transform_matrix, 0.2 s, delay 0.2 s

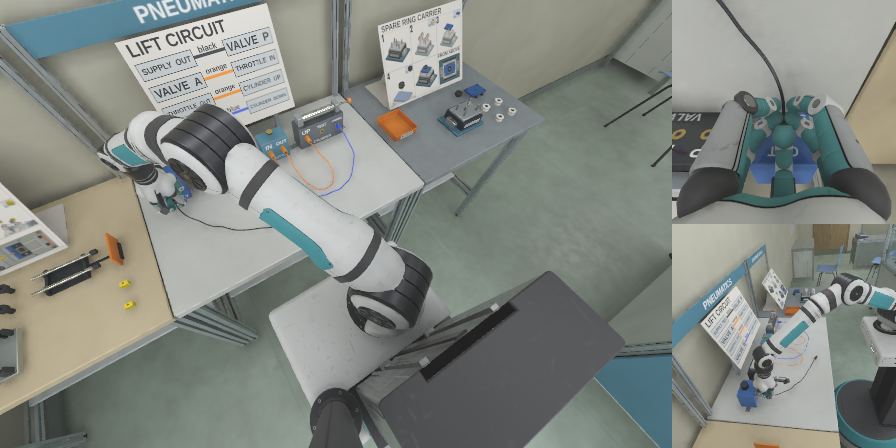R 677 339 56, 14 -1 -99, 81 58 11, 16, tips 0 -19 146, 17 -5 147, 6 6 146, 12 -17 93, -8 -4 146. Base. Camera -1 154 772, 41 -26 -87, -53 -85 0
matrix: -0.575 0.806 0.137 0.677 0.814 0.581 -0.005 0.339 -0.084 0.108 -0.991 0.056; gripper: 0.016; thumb: 0.000 -0.019 0.146; index: 0.017 -0.005 0.147; middle: 0.006 0.006 0.146; ring: 0.012 -0.017 0.093; little: -0.008 -0.004 0.146
base: 0.000 0.000 0.000

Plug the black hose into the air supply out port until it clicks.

matrix: -0.575 0.806 0.141 0.693 0.814 0.581 0.001 0.339 -0.081 0.115 -0.990 0.059; gripper: 0.002; index: 0.016 -0.005 0.146; middle: -0.002 -0.001 0.141; little: 0.001 0.001 0.140
base: 0.000 0.000 0.001
